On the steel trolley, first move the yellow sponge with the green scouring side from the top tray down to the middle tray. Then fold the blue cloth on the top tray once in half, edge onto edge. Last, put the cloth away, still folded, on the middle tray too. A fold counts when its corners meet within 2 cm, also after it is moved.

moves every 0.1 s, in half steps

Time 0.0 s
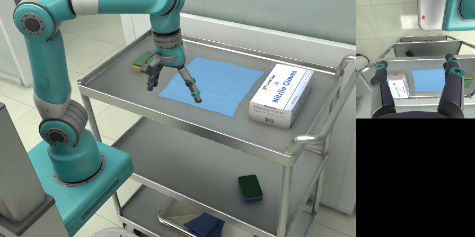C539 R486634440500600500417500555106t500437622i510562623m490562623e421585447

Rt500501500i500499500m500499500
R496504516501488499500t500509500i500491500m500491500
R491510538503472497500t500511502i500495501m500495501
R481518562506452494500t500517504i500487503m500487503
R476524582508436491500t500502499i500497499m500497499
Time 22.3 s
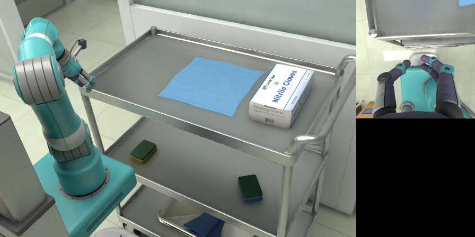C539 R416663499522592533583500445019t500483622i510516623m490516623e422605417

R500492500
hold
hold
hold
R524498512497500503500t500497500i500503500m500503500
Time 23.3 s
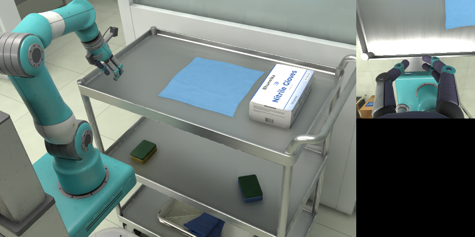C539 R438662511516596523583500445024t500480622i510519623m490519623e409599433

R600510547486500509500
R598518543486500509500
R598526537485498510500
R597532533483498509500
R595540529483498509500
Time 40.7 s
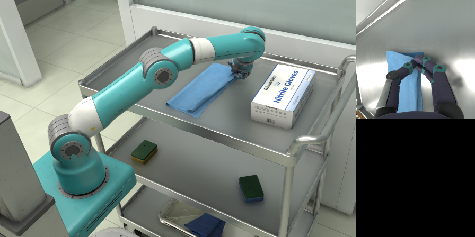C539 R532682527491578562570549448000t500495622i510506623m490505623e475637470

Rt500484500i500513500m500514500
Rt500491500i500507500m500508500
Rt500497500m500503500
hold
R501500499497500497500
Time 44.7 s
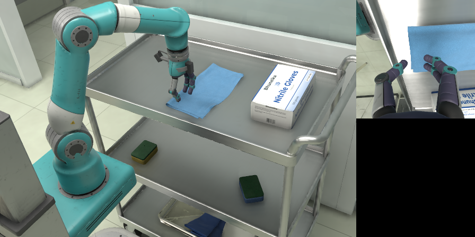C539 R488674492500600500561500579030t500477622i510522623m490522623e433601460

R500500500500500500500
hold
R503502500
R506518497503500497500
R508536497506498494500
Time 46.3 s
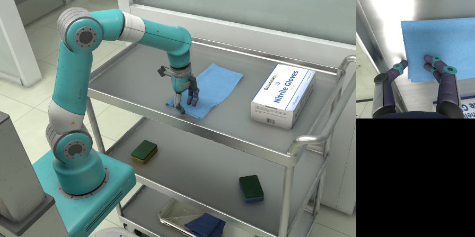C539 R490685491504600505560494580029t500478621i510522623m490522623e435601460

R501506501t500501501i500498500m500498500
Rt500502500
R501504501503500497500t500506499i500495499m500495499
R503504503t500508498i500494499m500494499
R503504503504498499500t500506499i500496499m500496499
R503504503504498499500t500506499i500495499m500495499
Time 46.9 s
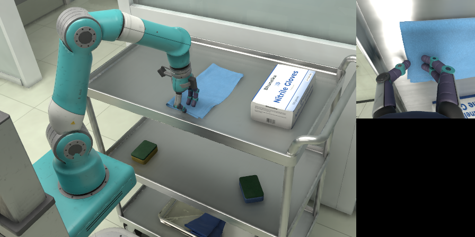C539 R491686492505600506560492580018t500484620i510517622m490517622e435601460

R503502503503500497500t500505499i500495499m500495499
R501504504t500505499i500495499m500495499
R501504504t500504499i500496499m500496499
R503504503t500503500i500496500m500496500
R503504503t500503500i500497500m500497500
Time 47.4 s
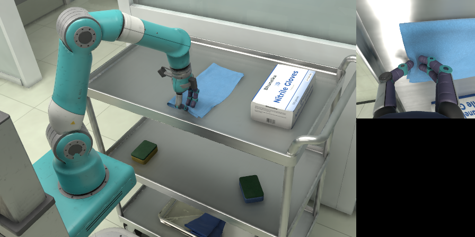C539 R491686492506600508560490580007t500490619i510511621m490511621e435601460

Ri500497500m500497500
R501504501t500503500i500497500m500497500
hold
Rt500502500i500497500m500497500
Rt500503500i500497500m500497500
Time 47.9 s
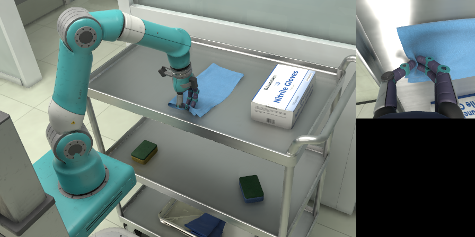C539 R491686493507599508560490580001t500493619i510508621m490508621e435601460

hold
Rm500497499
Rt500503499i500497499
R500506500t500504499m500496499
hold
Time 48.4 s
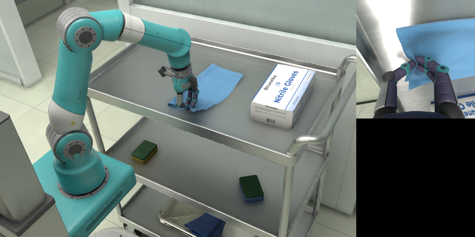C539 R491686493507599508560490580000t500494620i510507621m490507621e435601460

Rt500503499
Rt500503499
Ri500497500
R501504501504500499500t500501500i500499500m500499500
R501502501508500494500t500491501i500508501m500508501
R503502503511500491500t500482502i500516502m500516502
R504502504511500491500t500480503i500518502m500518502
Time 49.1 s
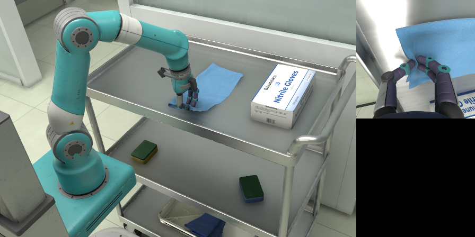C539 R492686493510599513559483579007t500490619i510512622m490512622e434601459

R503502503t500479503i500514501m500514501
R501502504t500479503
R503504506t500479503
R503506506499500501500t500480502m500501500
R501506504496500504500t500481502
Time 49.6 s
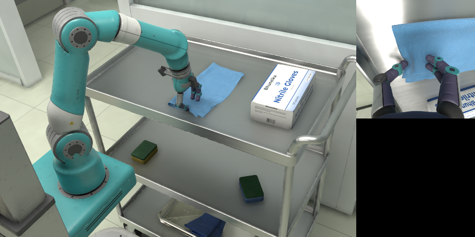C539 R493685495512598515559480579034t500477620i510526623m490526623e433601459

R501508504496500504500
R503508506496500504500t500484502
R503508506493500504500t500486503
R504508504493500504500
R504510504494500506500t500489502
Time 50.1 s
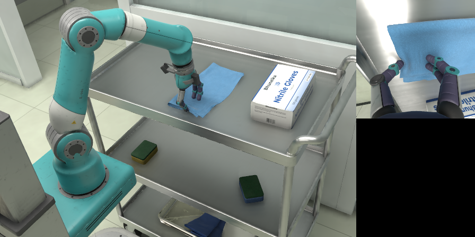C539 R494685496508599509559488579042t500469622i510526623m490526623e437602461

R503510503496500504500t500491502
Rt500493502
Rt500494502
R500510500t500496502
Rt500494501
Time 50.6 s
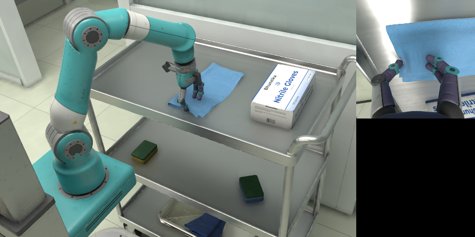C539 R494685496506600507560491580043t500468623i510526623m490526623e438603462

R500510500499500501500t500501499i500497499m500497499
R499512499494500506500t500507498i500494499m500494499
R499512499494500506500t500509498i500493499m500493499
R501508501t500509498i500493499m500493499
R503506506t500509499i500494499m500494499
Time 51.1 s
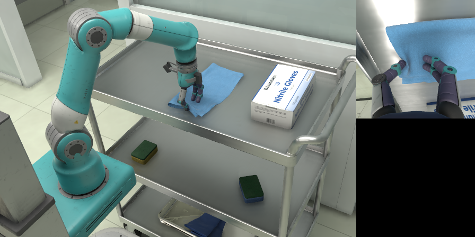C539 R494686496502600503560496580029t500475621i510519622m490519622e440604464

R504506507t500508499i500494499m500494499
R504506504501500499500t500507499m500495499
R504506504i500496500m500495500
R503506506501500499500t500505500i500496500m500496500
R503506506t500504500i500496500m500496500
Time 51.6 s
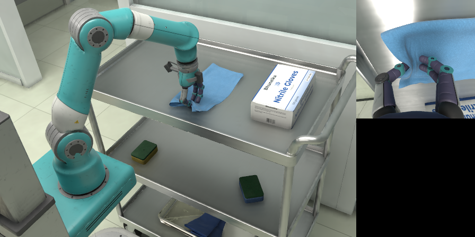C539 R495686497503600504560495580015t500483620i510513621m490512621e441604464

Rt500504500i500497500m500497500
R504506504t500504500i500497500m500497500
R504506504i500497500m500497500
Rt500503500i500497500m500497500
R501506504t500503500
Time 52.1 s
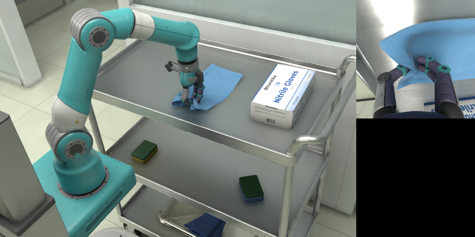C539 R495686498503600504560495580006t500487619i510508621m490508621e441604465

R503506506i500498500m500498500
Rt500503500i500498500m500498500
Ri500498500m500498500
Rt500503500
Rm500498500
Ri500498500
Rt500504499m500497500
hold
R501494501503500500500i500498500
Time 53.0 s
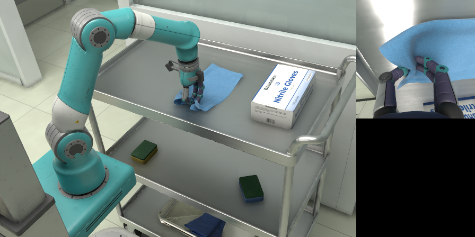C539 R496686498503600504560495580003t500489620i510505621m490506621e441605465

R500474500
R497452497503500497500t500504499i500498500m500496499
R497438494504500496500
R499432496506500497500t500504499i500497499
R499430496504500499500m500495498
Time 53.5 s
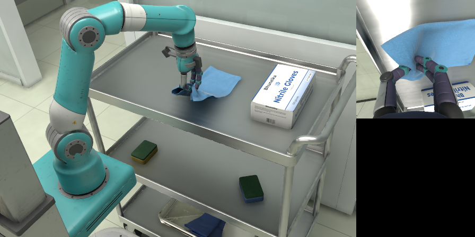C539 R495671498506600508560490580001t500490620i510505621m490506622e436602461

R497430494504500499500
R496432496504500499500t500504499i500497499
R497442497504500499500
R499454499504500499500
R500470497
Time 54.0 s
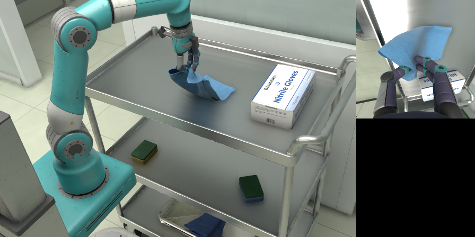C539 R495655497508599512560486579000t500491620i510504621m490506622e432600459

Rm500495498
Rt500504498
hold
Ri500496499
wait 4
Rt500505499
hold
R500496500
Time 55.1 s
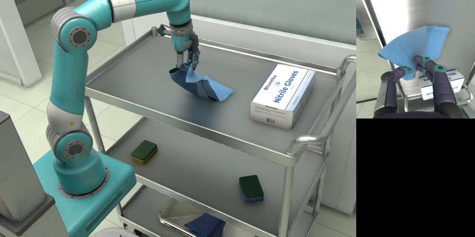C539 R495655497508599512560486579000t500491621i510504622m490505622e432600459

R497476497501500499500t500505498m500494498
R496452493503502497500
R491432486506508497500i500496498
R487420482510518498500t500506498
R480418472516540501500i500495498
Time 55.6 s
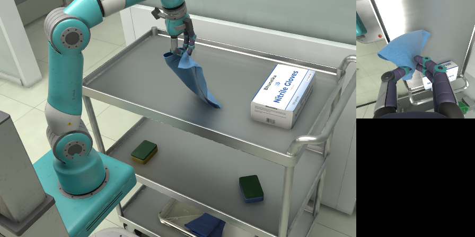C539 R492638493511598517568480571000t500491621i510504622m490505622e429599456

R474424466518560504500
R473438465521568507500
R474450466521570510500m500494498
R476460468521572512500
R478470471521572515500
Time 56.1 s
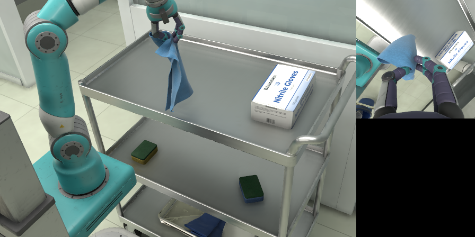C539 R485623484518595527597479510000t500491621i510504622m490505622e419597450

R480476472523572517500
R481482473521570518500
R481486476520570520500i500495498
R483488478520570520500
R486492478521570521500
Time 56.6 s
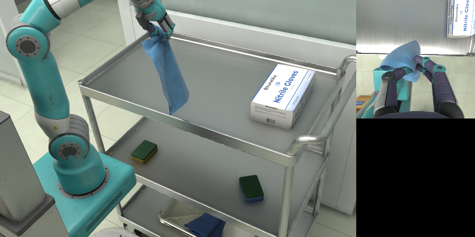C539 R480619477522592533583500444000t500491621i510503622m490504622e411597448

R486494478522570524500
R484496479522568524500
R484498479522568524500
R484498479522568524500
R486498480523568525500
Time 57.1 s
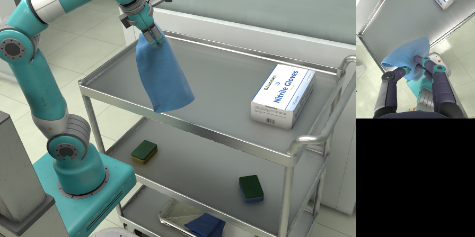C539 R476618472525589537530530409000t500491621i510503622m490504622e404597447

R486498480522568527500
R486498480523568528500
R487500479524566527500
R486500480523564525500
R487498485517552522500
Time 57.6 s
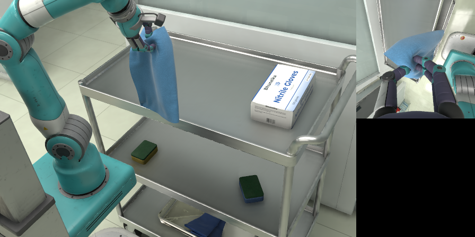C539 R472618466528587541464549420000t500491621i510503622m490504622e399598449

R493498490514536517500m500494497
R497500494507520510500
hold
hold
hold
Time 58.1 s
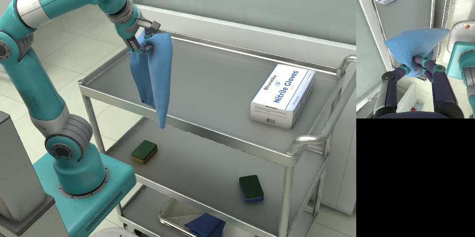C539 R471617465527587541452550428000t500491621i510503622m490504622e398598450

hold
hold
hold
hold
hold
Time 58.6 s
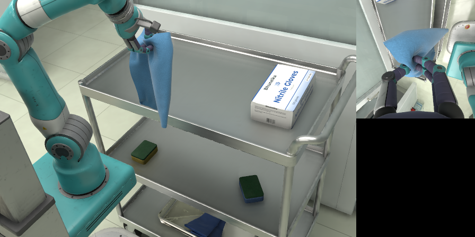C539 R471617465527587541452550428000t500491621i510503622m490504622e398598450

hold
hold
hold
R500500500501500499500
hold
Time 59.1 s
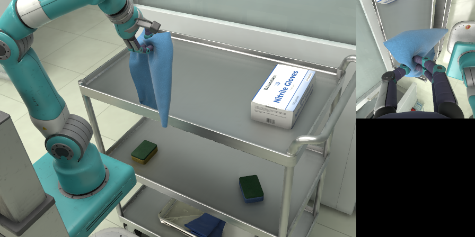C539 R471617465528586542452550428000t500491621i510503622m490504622e398598450

hold
hold
hold
hold
hold
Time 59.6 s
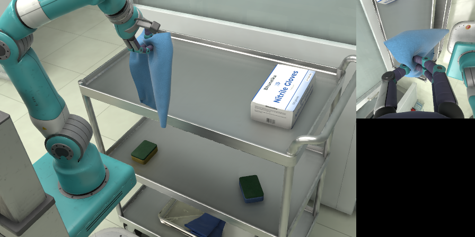C539 R471617465528586542452550428000t500491621i510503622m490504622e397598450

hold
hold
R500506500
R500514500e501512499
R500518500e503522500
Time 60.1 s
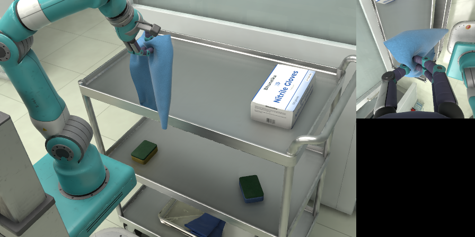C539 R471620465528586542452550428000t500491621i510503622m490504622e397599450

R500524500e504528499
R500530500e503532500
R500538500e501538499
R500544500e500540500
R500548500e497542500
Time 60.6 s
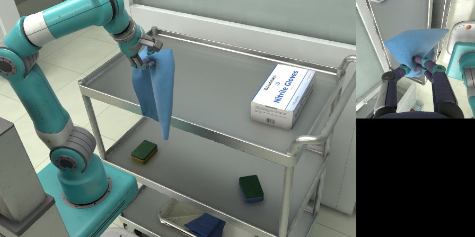C539 R471630465528586542452550428000t500491621i510503622m490504622e397609450

R500552500e497542500
R500546500e500542500
R500542500e501542499
R500544500e501542499
R500542500e501542499
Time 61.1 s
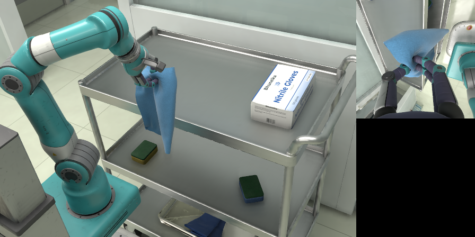C539 R471643465528586542452550428000t500491621i510503622m490504622e397621450

R500540500e501542499
R500542500e501542499
R500544500e500542500
R500540500e501542499
R500540500e501542499
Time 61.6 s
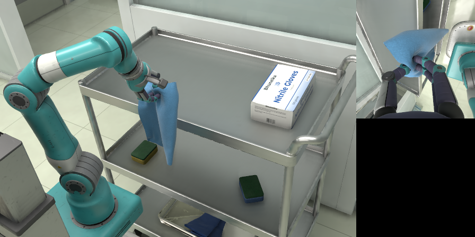C539 R471654465528586542452550428000t500491621i510503622m490504622e397633450

R501540501e501542499
R500542500e501542499
R500542500e500542500
R500544500e500542500
R500542500e500542500
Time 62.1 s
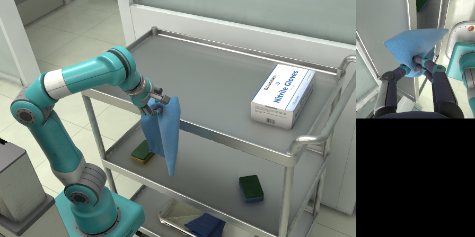C539 R471666465528586542452550428000t500491621i510503622m490504622e397644450

R500544500e500542500
R500542500e501542499
R500540500e503542500
R500542500e501542499
R500544500e500542500
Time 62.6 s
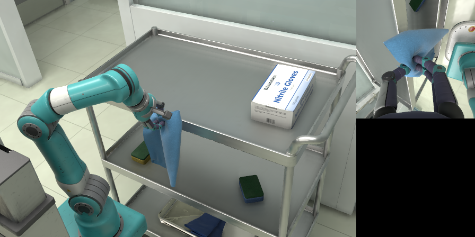C539 R471678465528586542452550428000t500491621i510503622m490504622e397656450

R500542500e501542499
R500542500e501542499
R500542500e500542500
R500540500e501540499
R500540500e501540499
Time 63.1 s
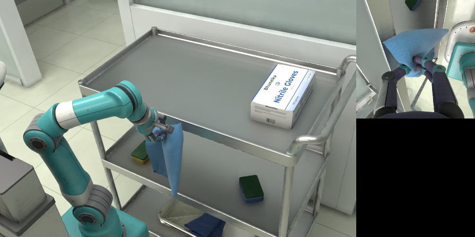C539 R471689465528586542452550428000t500491621i510503622m490504622e397668450

R500540500e501540499
R500540500e501540499
R500542500e500540500
R500540500e501540499
R500538500e501540499
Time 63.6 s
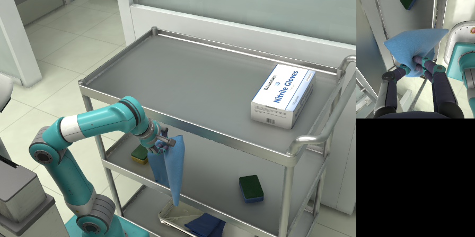C539 R471700465528586542452550428000t500491621i510503622m490504622e397679450

R500538500e501540499
R500540500e501540499
R500542500e501540499
R500542500e500540500
R500538500e501540499
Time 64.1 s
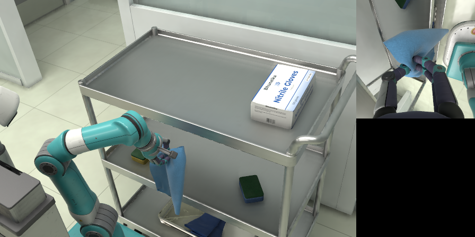C539 R471711465528586542452550428000t500491621i510503622m490504622e397690450

R500534500e504540499
R500528500e507538498
R500520500e504526499
R500514500e501514499
hold
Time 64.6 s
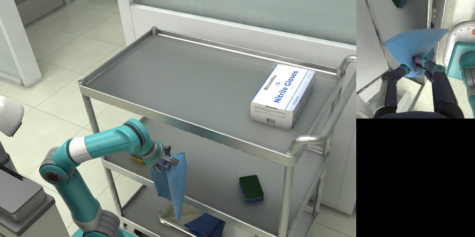C539 R471717465528586542452550428000t500491621i510503622m490504622e398698450

hold
hold
R510516515506500497500
R522532532511500494500
R530544543515500490500
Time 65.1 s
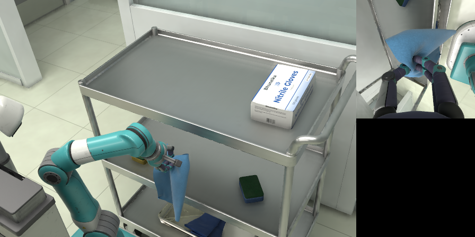C539 R475722470530583546454555431000t500491621i510503622m490504622e397698450

R535550550518500487500m500494498
R536552555520500486500
R536554555518502487500
R536554555517502488500t500507497
R536554555517500488500
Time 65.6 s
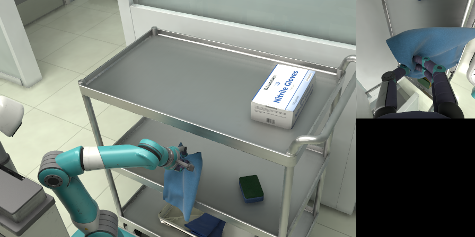C539 R485736485539571559461571441000t500491621i510503622m490504623e396698447

R536554555515500490500m500494497
R536554555511500491500
R536554555510500493500
R537554556510500493500
R537552556508500494500
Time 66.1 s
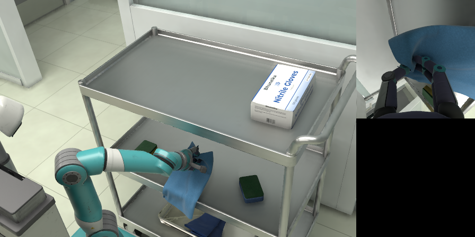C539 R495751500543562566466579449000t500491621i510503622m490504622e408697447

R537552556507500496500
R539548558506500494500
R540542559506502494500
R537534556
R536528555503500497500
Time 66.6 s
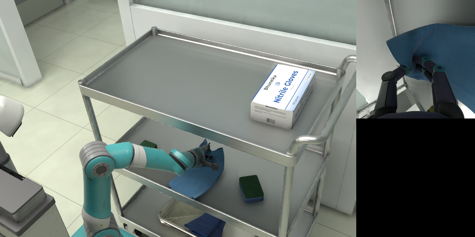C539 R505762516545557568468582452000t500491621i510503622m490504622e425698453

R536522555
R536518555
R536514555
R536514555
R532512548
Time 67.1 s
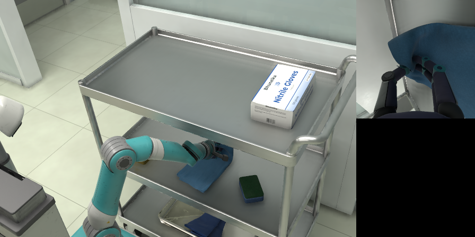C539 R515767531546557568469582452000t500491621i510503622m490504622e438702462

R525508538
R514504522
R504500507501500499500
hold
hold
